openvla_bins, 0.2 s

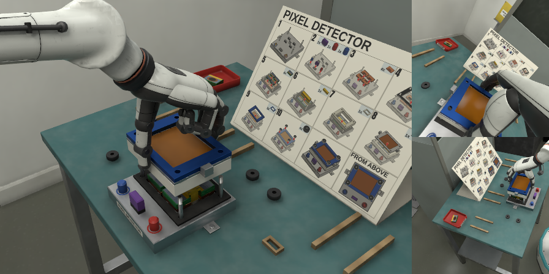R -49 14 795, 1 81 59, 81 -36 47, 114, tips 22 -5 177, 33 131 178, 9 131 178, -14 61 79, -31 59 72. Base. Camera 611, -2 -81 -59

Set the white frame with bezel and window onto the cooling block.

129 133 130 128 128 128 186 128 128 128 128 128 128 128 128 128 128 128 128 128 128 128 128 128 128
